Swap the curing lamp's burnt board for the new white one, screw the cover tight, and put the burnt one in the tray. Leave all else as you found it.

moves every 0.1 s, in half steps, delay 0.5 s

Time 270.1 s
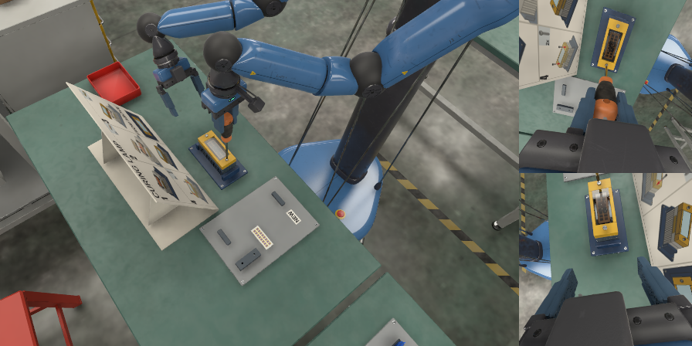C561 R456719420538582457424501435092e511659467 L485688383500600499572501569031e563648390

hold
hold
hold
hold
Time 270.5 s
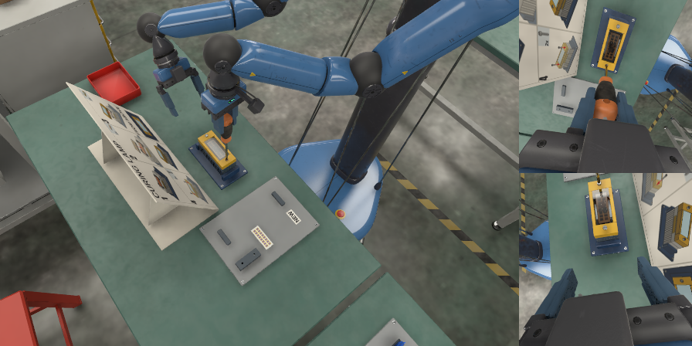C561 R456719420538582457424500435092e511659467 L485689383499600499572501569031e563648390

hold
L500506500
hold
L502508500
L502508500500488500500
L502508500500468500500
L502510500500454500500
L502508500500448500500
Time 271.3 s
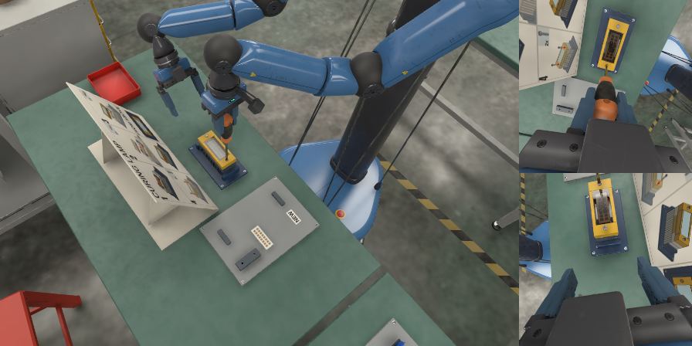C561 R456719420538582457424500435092e511659467 L485689383499600499572501569031e563648390

L498508500500446498500
L498508500500446498500
L502510500500446500500
L502510500500448500500
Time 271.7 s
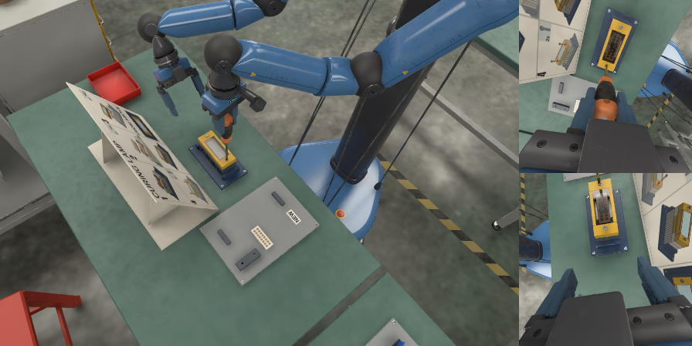C561 R456719420538582457424500435092e511659467 L485689383499600499560501580031e563648390

L502508500500448500500
L502508500500446500500
L502510500500446500500
L502510500500448500500
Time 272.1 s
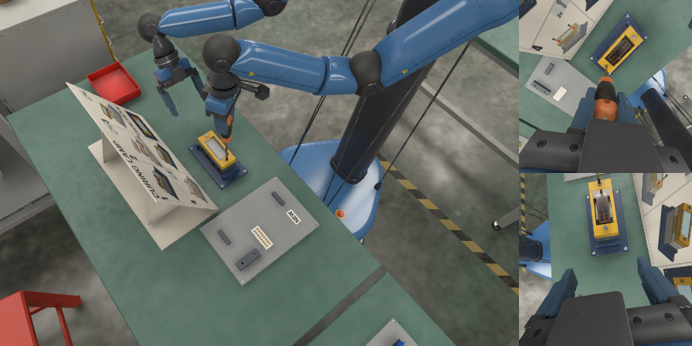C561 R456719420538582457424500435092e511659467 L485689383500600499524501597031e562647390

L502510500500448500500
L502508502500446500500
L502510498502446500500
L502510498502448500500
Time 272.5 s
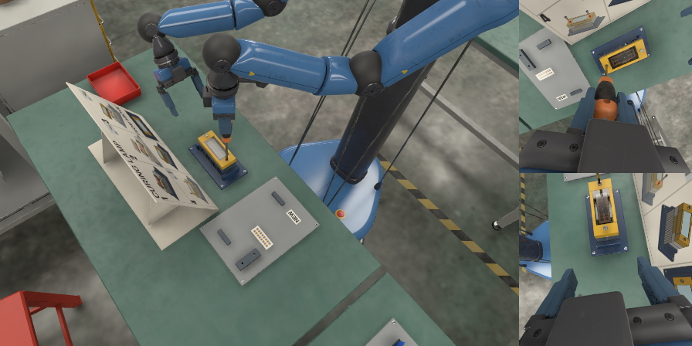C561 R456719420538582457424500435092e511659467 L485689383500600499484501599031e562647390

L502510502500448500500
L502508502500446500500
L502510502500446500500
L502510498502446500500
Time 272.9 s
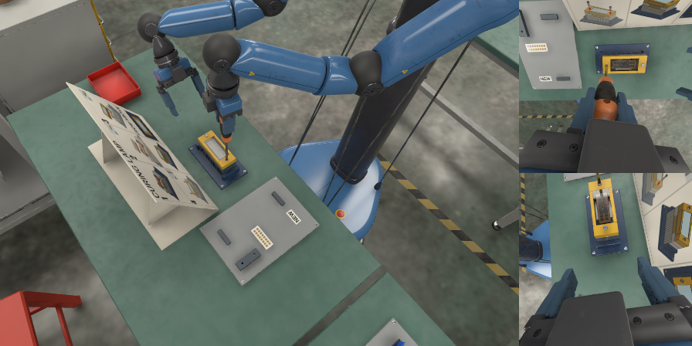C561 R456719420538582457424500435092e511659467 L485689383501600499447501585031e562647390

L502510498502448500500
L498510502500448498500
L498510502500446498500
L502510502500446500500
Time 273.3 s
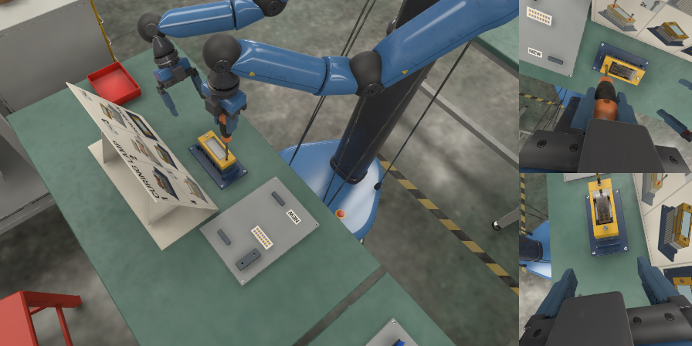C561 R456719420538582457424500435092e511659467 L485689383500600499418501557031e563648390

L504510498502448502500
L502510498502448500500
L502508502500446500500
L502508502500446500500
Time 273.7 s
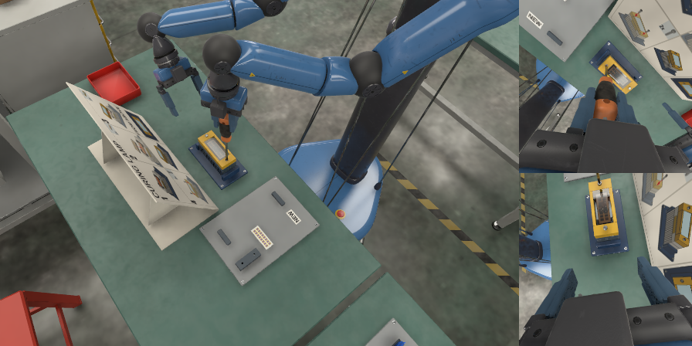C561 R457718420537582457424500435092e511659467 L485689383501600500402501521031e562647390

L502510502500448500500
L502510502500448500500
L502510498502446500500
L502510498502446500500
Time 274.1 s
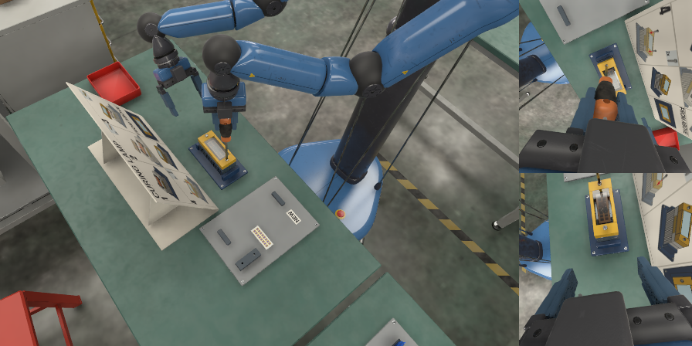C561 R456719420538582457424500435092e511659467 L485689383501600501402501481031e562647390

L498504500500462498500
L500498500500486498500
L502498500500502500500
L502498500500508500500
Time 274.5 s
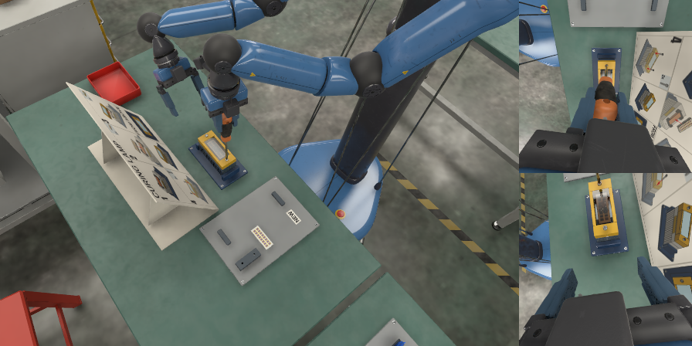C561 R456719420538582457424500435092e511659467 L485689383500600500417500444031e563648390

L502496500500508500500
L502494500
L502494500
L500494500
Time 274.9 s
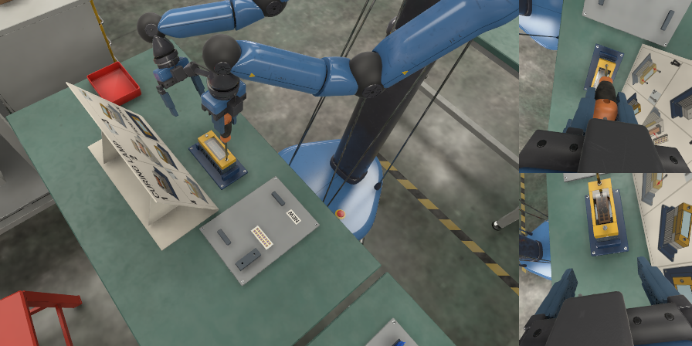C561 R456719420538582457424501435092e511659467 L485689383500600501431501428031e563648390

hold
hold
hold
hold
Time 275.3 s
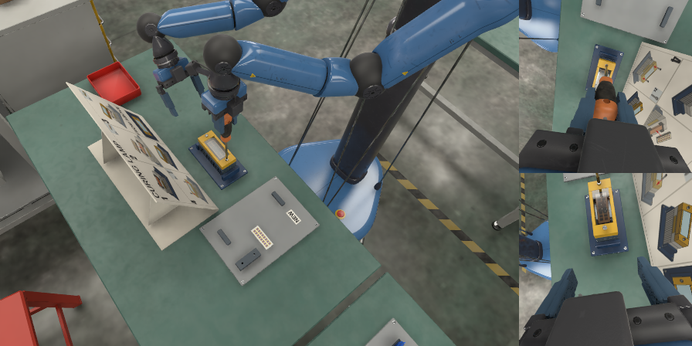C561 R456719420538582457424500435092e511659467 L485688383500600501428501431031e563648390

hold
hold
hold
L500498500500520500500
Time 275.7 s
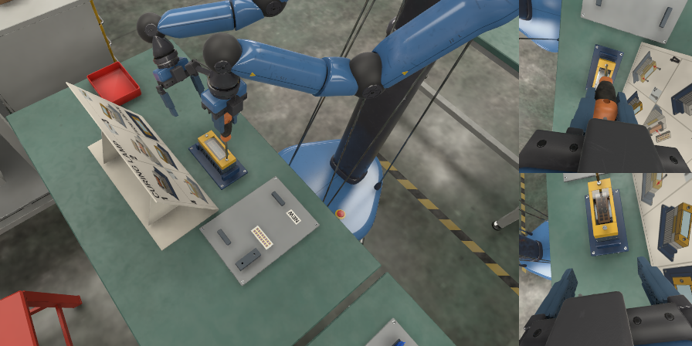C561 R456719420538582457424501435092e511659467 L485688383500600501428501431031e563648390

L500498500500554500500
L502498500500576500500
L502500500500582500500
L500500498500582500500
L500498498500582500500
L500498500500584500500
L500498500500584500500
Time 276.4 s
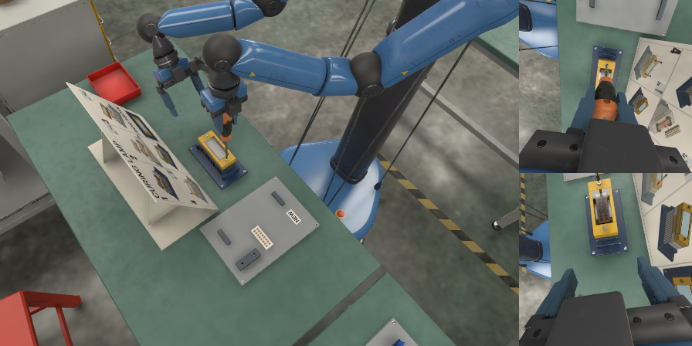C561 R456719420538582457424501435092e511659467 L485688383500600501412501453031e563647390

L502498504498584500500
L502500504498582500500
L502500500500582500500
L502498498500584500500
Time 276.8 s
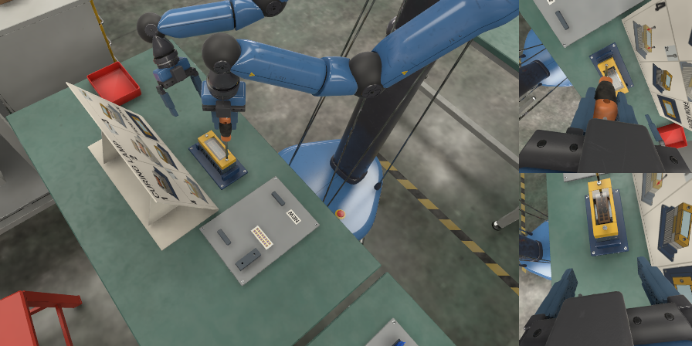C561 R456719420538582457424501435092e511659467 L485688382501600501401501514031e562647390

L500498498500584500500
L498500500500584498500
L500500500500584500500
L500498500500584500500
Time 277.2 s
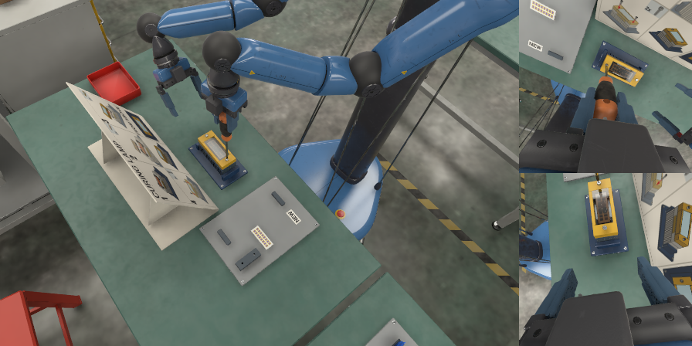C561 R456719420538582457424501435092e511659467 L485688383501600499429501571031e562647390

L500498500500582500500
L500498500500582500500
L500500500500584500500
L500500500500584500500
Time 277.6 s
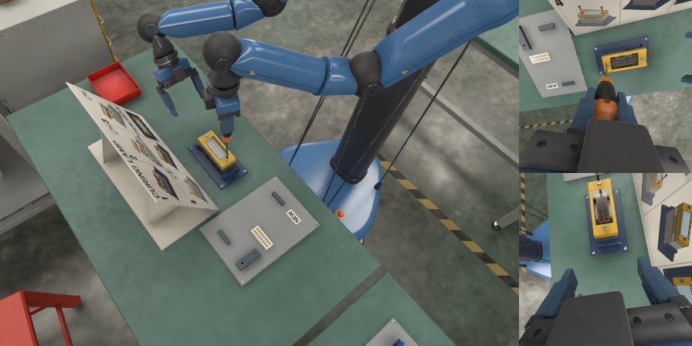C561 R456719420538582457424501435092e511659467 L485688383501600499486501599031e562647390

L500498500500564500500
L502498500500530502500
hold
hold
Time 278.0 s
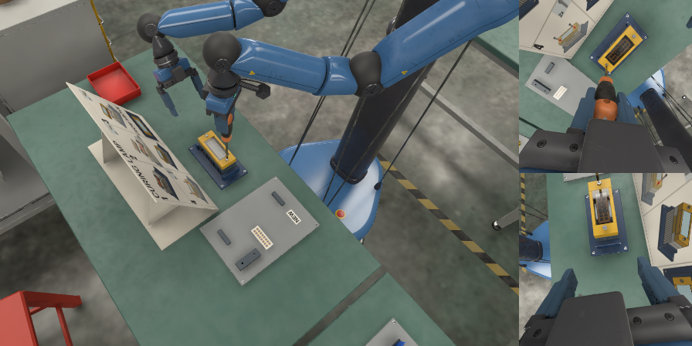C561 R456719420538582457424501435092e511659467 L485688383500600499548501588031e562647390

hold
hold
L502500500
L502502500
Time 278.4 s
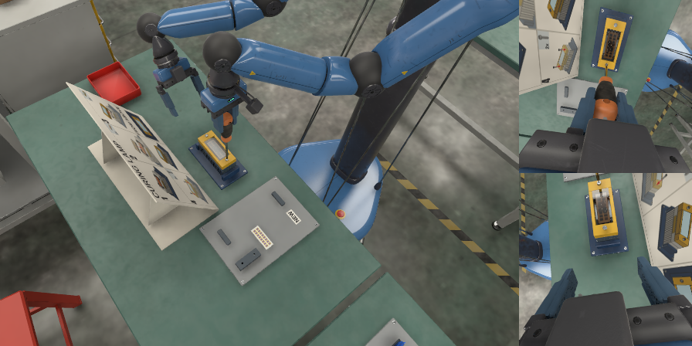C561 R456719420538582457424501435092e511659467 L485688383499600499577501564031e563648390

L500504500
L500506500
L500504502
L502506500
hold
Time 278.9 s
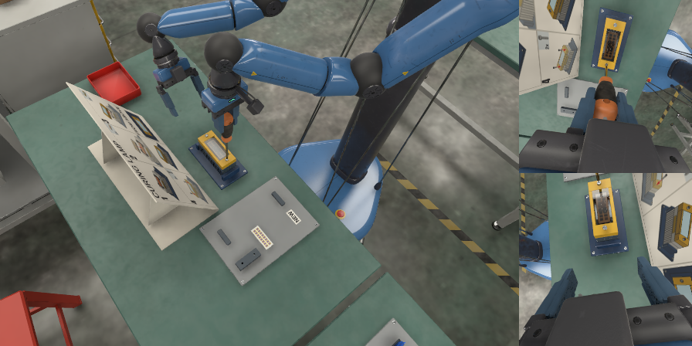C561 R456719420538582457424501435092e511659467 L485688383499600499577501564031e563648390

hold
hold
hold
L500504502498500498500
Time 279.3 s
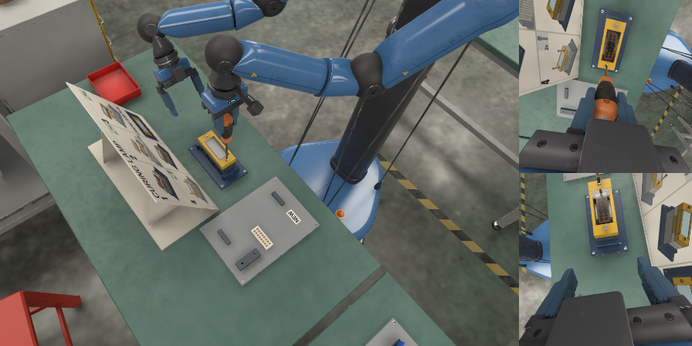C561 R456719420538582457424500435092e511659467 L485689383499600499577501564031e563648390

hold
hold
L500506500
L500508500
hold
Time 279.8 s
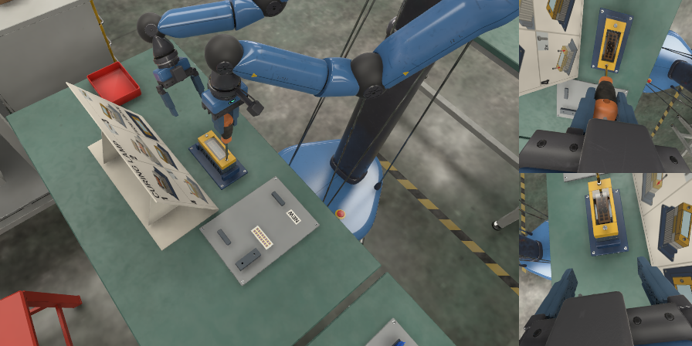C561 R456719420538582457424500435092e511659467 L485689383499600499577501564031e563648390

L502508500500488500500
L502508500500468500500
L502508500500454500500
L502508496502448500500
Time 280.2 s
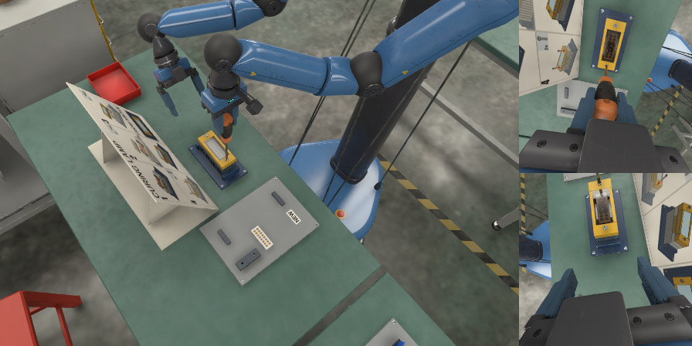C561 R456719420538582457424500435092e511659467 L485689383499600499577501564031e563648390

L502508496502446500500
L500508500500446498500
L500508500500446498500
L502508500500448500500
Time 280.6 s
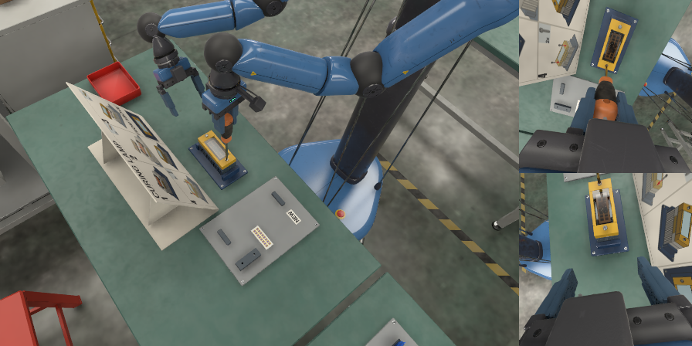C561 R456719420538582457424500435092e511659467 L485689383499600498562502579031e563648391

L502508500500448500500
L500508500500446498500
L500508500500446498500
L502508500500448500500
